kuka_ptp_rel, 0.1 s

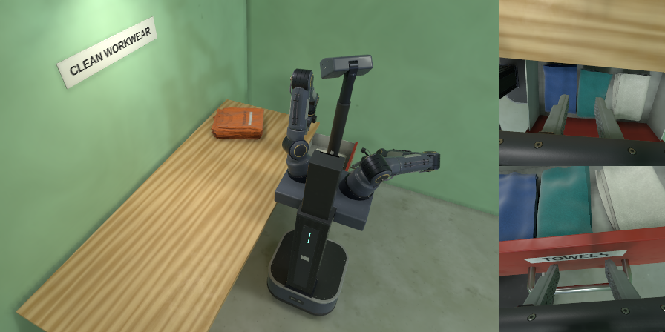R joints 46 84 43 92 -55 33 -72, 459 -91 743, 1 64 -76, 100 -1 0, 60. L joints -44 21 -50 120 -5 45 91, 371 224 1013, 0 0 -100, 100 0 0, 34. Torso joints 580. Base. Camera -1203 -139 2184, 66 32 -68, 42 -91 -1

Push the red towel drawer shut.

R: PTP_REL {A1 -1.09, A2 0.09, A3 -0.49, A4 0.19, A5 -0.19, A6 -0.90, A7 1.08}
